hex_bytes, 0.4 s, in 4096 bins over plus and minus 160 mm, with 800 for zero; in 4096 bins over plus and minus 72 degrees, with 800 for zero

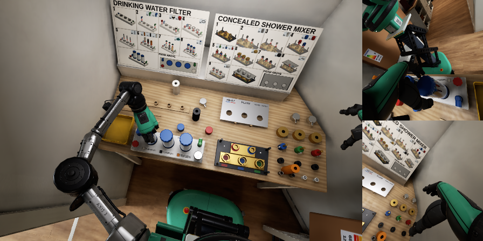R 510 638 185, 0 100 0, 25 0 97, 96, tips 15 -12 123, 21 106 124, 4 106 125, -13 107 122, -28 104 102. L -155 848 238, 1 100 1, -39 0 92, 67, tips 15 -6 124, 24 -87 126, 6 -87 126, -10 -40 66, -21 -39 59. Base. Camera 1023, -1 95 32, 100 1 0

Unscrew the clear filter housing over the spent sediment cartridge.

8008008008008008000008008008008008008008008008008008008008008008008047FE7FB807804A8E4EB800800800800800800800800800800800800800800800800800800
